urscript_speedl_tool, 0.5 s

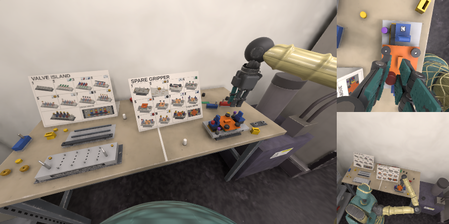R 335 315 472, -1 100 1, 3 1 -100, 17. Base. Camera 501, 0 63 78, 100 0 0

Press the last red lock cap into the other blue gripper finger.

speedl(in_tool([0.154, -0.001, 0.061, -0.01, 0.00, -0.41]), a=5)
rq_move(255)
set_base([0.000, 0.000, 0.000])
